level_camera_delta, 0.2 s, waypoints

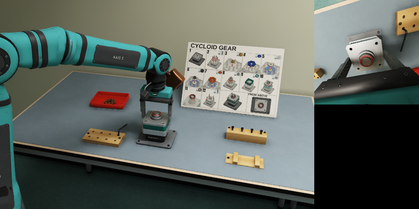R -7 647 1055, 0 100 0, -97 0 26, 92. Camera 749, 0 49 87, 100 1 0

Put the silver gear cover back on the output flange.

R500499500501500500512
